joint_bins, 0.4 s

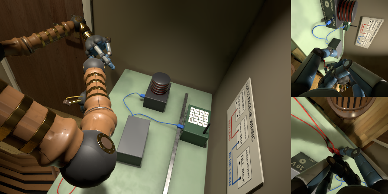R joints 45 52 -116 105 49 -85 30, 468 -95 76, -8 -7 -99, 72 68 -11, 0, tips 0 36 115, 14 0 180, 0 -7 139, -14 0 179. L joints -25 5 42 93 63 -91 151, 637 109 199, 29 -87 -40, 84 3 53, 0, tips 0 -35 114, 22 0 179, 0 7 139, -22 0 179. Torso joints 594. Base. Camera 317 -643 832, 42 55 -72, 86 -49 13

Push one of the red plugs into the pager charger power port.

144 123 148 137 126 146 140 0 128 128 128 128 128 128 128 128 128 128 128 128 128 128 128 128 128 128 128 0 128 127 129 128 128 128 128 128 128 128 128 128 128 128 128 128
